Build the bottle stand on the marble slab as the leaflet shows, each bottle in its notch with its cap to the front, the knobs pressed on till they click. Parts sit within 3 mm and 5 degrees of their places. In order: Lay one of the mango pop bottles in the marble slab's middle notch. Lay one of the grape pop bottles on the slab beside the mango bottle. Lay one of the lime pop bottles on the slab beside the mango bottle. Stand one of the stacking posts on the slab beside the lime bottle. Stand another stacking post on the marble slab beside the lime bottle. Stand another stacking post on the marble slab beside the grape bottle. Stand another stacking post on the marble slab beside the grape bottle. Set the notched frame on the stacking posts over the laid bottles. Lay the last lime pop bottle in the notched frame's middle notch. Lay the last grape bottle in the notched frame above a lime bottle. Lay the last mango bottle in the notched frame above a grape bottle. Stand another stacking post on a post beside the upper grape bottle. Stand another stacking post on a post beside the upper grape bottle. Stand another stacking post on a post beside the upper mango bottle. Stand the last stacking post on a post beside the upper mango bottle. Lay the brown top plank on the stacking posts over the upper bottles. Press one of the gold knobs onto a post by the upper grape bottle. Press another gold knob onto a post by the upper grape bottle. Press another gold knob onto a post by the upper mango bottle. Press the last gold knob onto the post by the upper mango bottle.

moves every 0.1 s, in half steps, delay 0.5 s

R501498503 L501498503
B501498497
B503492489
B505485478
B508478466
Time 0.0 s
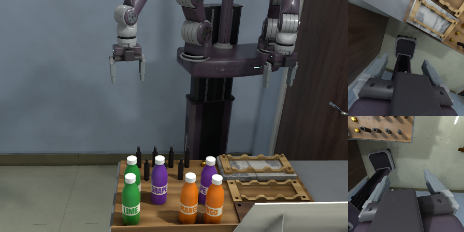C526 R461612547500600500405500469094e499508583 L603617558500600501405500469094e610507604

B510471456
B512464448
B514459440
B515455433
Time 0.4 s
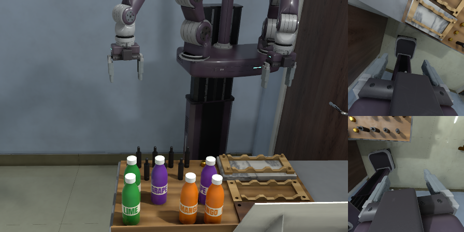C526 R458611548500600500404500471094e496508582 L600617556500600501404500472094e608507602

B515452428
B516449425
B516448423
B516448423
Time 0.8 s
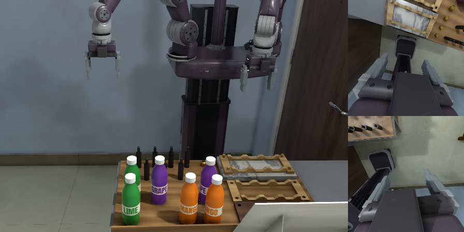C526 R434612556500600500401500485094e479508584 L575617543500600501401500486094e593507589

B516450425
B515452429
B514456435
B513460441
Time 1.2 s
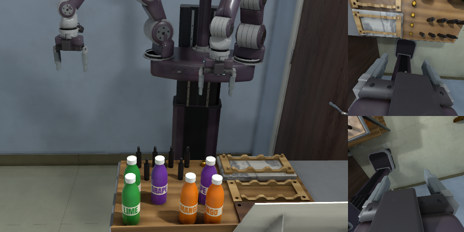C526 R399612575500600500400500508094e451508592 L535617531501600501400500508094e563507573

B512466449
B510472459
B508479469
B505487479
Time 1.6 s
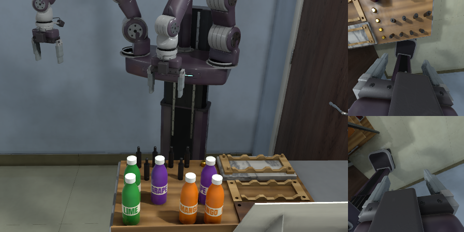C526 R370612602500600500405500530094e424508607 L492617529501600501405501530094e529507562

B502494490
hold
hold
hold
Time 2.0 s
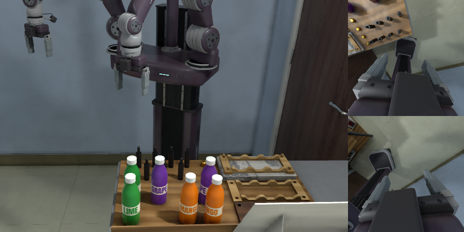C526 R354612622500600500410500543094e408508621 L464617532501600501410501544094e504507560

hold
hold
hold
hold
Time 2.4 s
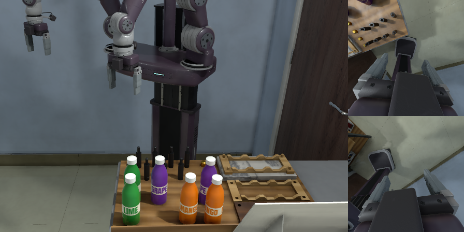C526 R353612626500600500411500546094e405508625 L460617533501600501411500546094e498507560

hold
L518502491504488499500
L532508478509472499500
L549514465513456500500
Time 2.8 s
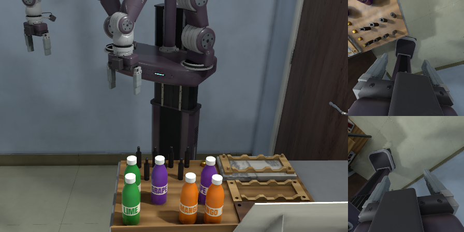C526 R352612626500600500411500546094e404508625 L460617533501600501411501546094e498507560

L564518455517442499500
L572520449519434500500
L573520447518430502500
L571520447518430503500
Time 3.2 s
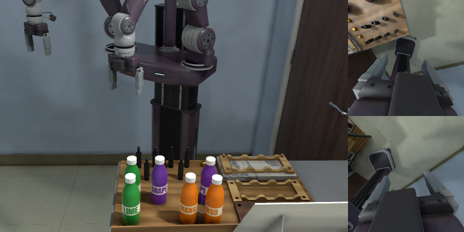C526 R353612626500600500411500546094e404508625 L462617532501600503408500540094e498507559

L569520446517430505500
L570520444517428507500
L573520441514428509500
L573522439513430510500
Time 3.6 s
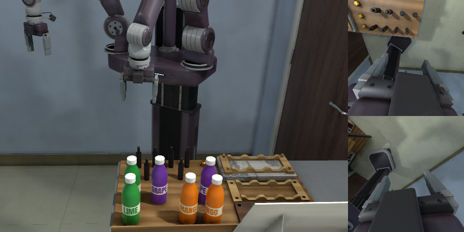C526 R352612626500600500411500546094e404508625 L476622522496599516400497496094e502509549

L574522437511430512477
L578522432508428513500
L581522429508430515500
L584524424505430516500
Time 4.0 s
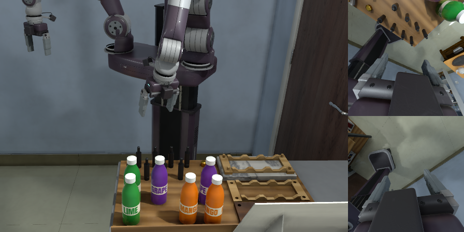C526 R352612626500600500411500546094e404508625 L490626509480595524417497444094e512514537

L587524422503432518500
L590524421501434517500
L590524419498438518500
L590522419494442519500
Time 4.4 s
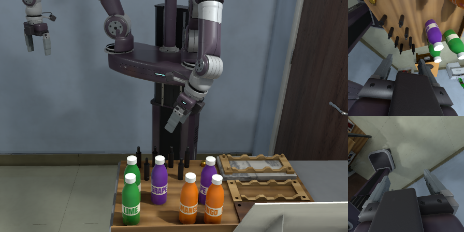C526 R353612626500600500411500546094e404508625 L507631495459590516459497409071e527520526

L590522421492446519500
L578522430493454517500
L563520444495462515500
L540522466496472511500
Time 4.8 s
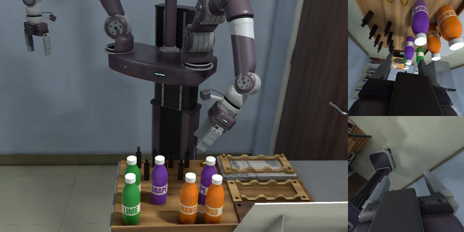C526 R353612626500600500411500546094e404508625 L526637477444583494509499400071e544530520

L517524484498482508500
L504514495499490504500
L500504500
hold
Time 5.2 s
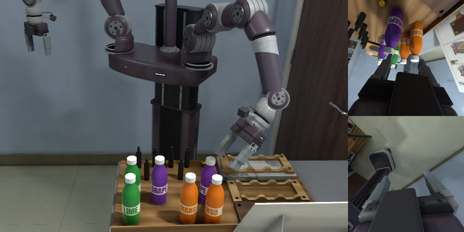C526 R353612626500600500411500546094e404508625 L544642461440574469545499411071e558543517

hold
hold
hold
L499496502
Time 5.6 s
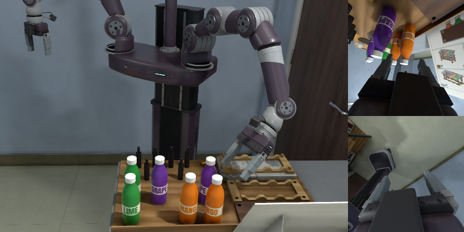C526 R353612626500600500411500546094e404508625 L548647458440571462555502417071e562549516

hold
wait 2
L489516495
L479536487498500499500
L468554482
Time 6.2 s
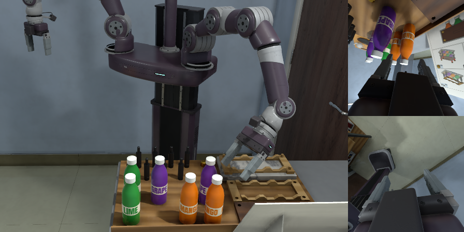C526 R353612626500600500411500546094e404508625 L547646458440571462555501417071e562549516

L465564479
L465564477
L469556480
L475544486
L482530490
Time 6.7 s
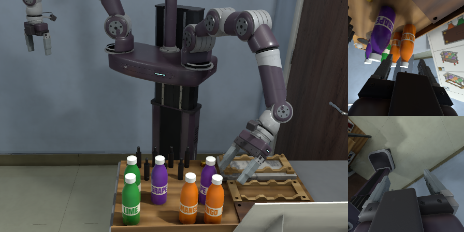C526 R353612626500600500411500546094e404508625 L545650456440571462555501416071e561552514

L491514495
hold
hold
L501498503500498500460
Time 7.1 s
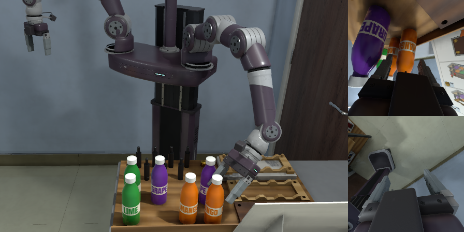C526 R353612626500600500411500546094e404508625 L537664451440571462555501416071e557565509

L501498503500500500460
L501498503498500499460
L501498503500500500490
L499498502500500500490
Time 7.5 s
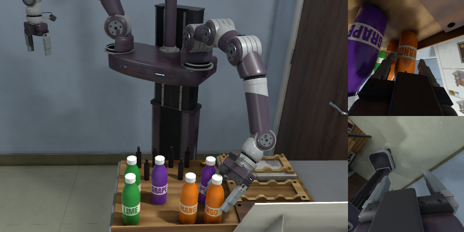C526 R353612626500600500411500546094e404508625 L535669450441571461555501417071e555569508

L499498502500500500490
hold
hold
hold
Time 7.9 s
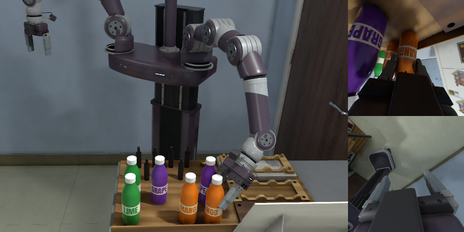C526 R353612626500600500411500546094e404508625 L535669450441570461555500417052e555569508

hold
L501480503
L501462503
L499460502
L499472502
L501484503
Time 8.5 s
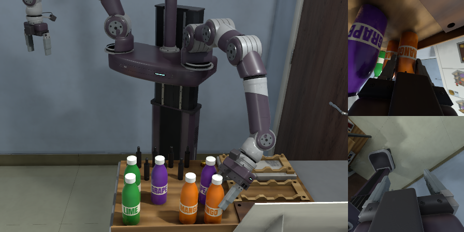C526 R353612626500600500411500546094e404508625 L535669450441571461556501417052e555569508

hold
hold
hold
hold
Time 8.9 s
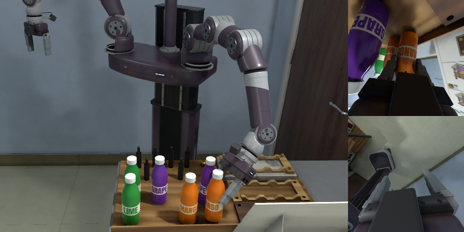C526 R353612626500600500411500546094e404508625 L535663450441571461556501417052e555564509

L499496502
hold
Re498500499 Le497508510
hold
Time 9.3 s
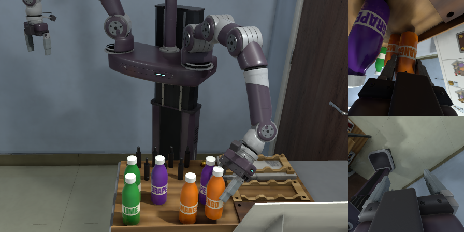C526 R353612626500600500411500546094e404508625 L535662450441571461555501417052e555563509

L501488503495508494500
L503478505494516486500
L504466508491530474500
L507456513487542462500
L512452516484550457500
L514454521485554453500
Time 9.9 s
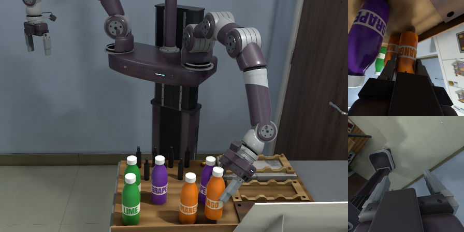C526 R353612626500600500411500546094e404508625 L535662450441571461555501417052e554564510

L517460526486556452500
L522464532488556452500
L526472537489556455500
L529478542491558455500
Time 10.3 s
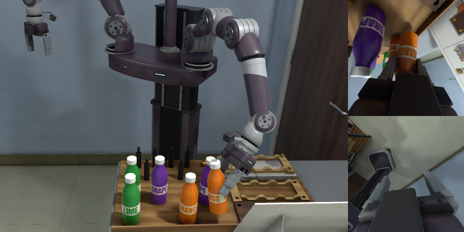C526 R353612626500600500411500546094e404508625 L536657450446577467540489409052e551555511

L533486550495560455500
Re498500499 L538494560497560455500e485472529
L546504573492554458500
L557512587488544458500
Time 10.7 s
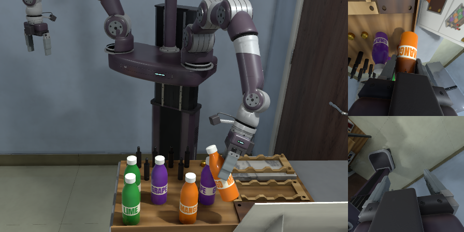C526 R353612626500600500411500546094e404508625 L540647456467591477487471405052e546542515

L565516595481530461500
L565516600473514464500
L566518604476518469500
L565520608485534474500
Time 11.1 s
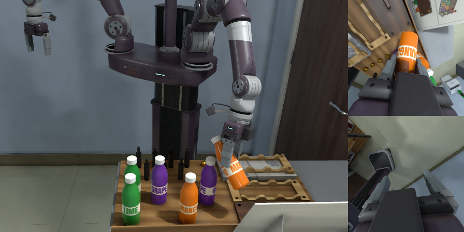C526 R353612626500600500411500546094e404508625 L547645467489598481438479424052e542534520

L562520603490538478500
L560522603490538484500
L557524599487532490500
L552524594479524493500
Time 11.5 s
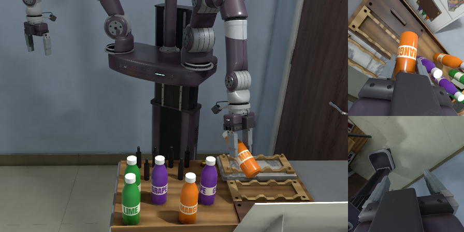C526 R353612626500600500411500546094e404508625 L558648483510595470419490443052e543530532

L538536573472524496500
L522550543470526495500
L509550519478518495500
L500538506490506499500
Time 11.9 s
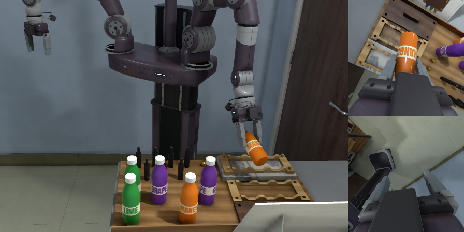C526 R353612626500600500411500546094e404508625 L571652505516587454406499466052e558533543

L496522501498502499500
hold
hold
hold
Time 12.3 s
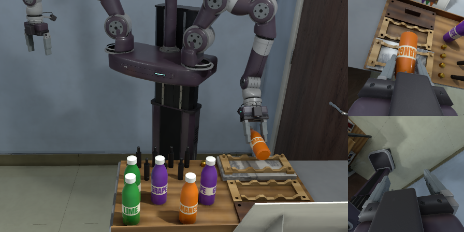C526 R353612627500600500411500546094e404508625 L580660523507576436401498488052e580548561

hold
hold
L501500498
hold
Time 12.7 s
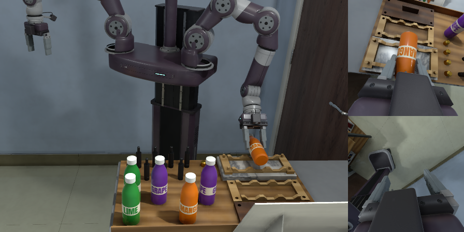C526 R353612626500600500411500546094e404508625 L581667524504571430400499494052e584556564

hold
L500496500
hold
hold
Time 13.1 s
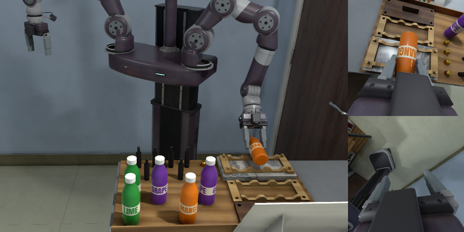C526 R353612626500600500411500546094e404508625 L581667524504571430400499494052e584556564

L500508500498498499500
L500518500
L500520500
L500516500
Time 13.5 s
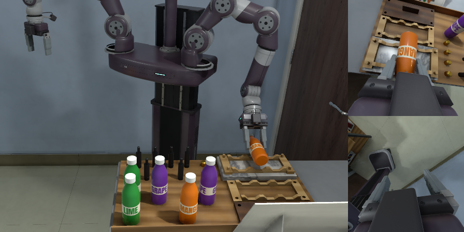C526 R353612626500600500411500546094e404508625 L581667524504571430400499494052e584556563

L500514500
L500514500501500498515
L497508501501500498503
hold
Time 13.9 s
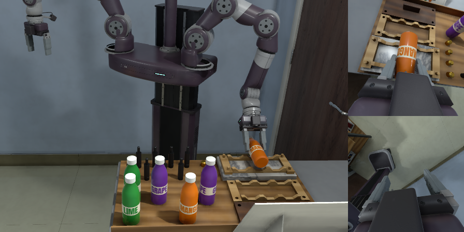C526 R353612626500600500411500546094e404508625 L581670524505571429400499493052e585559563

hold
hold
hold
hold
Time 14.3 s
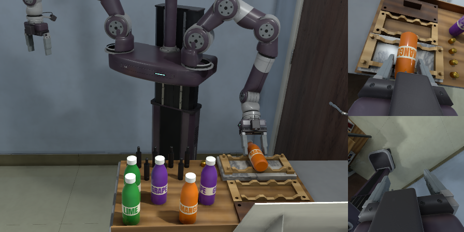C526 R353612626500600500411500546094e404508625 L581673524505571430400500493067e585563563

L500480500
L498460499
L490448493497502501500
L479444485496506501500
L458456468494510500500
L436470449493512502500
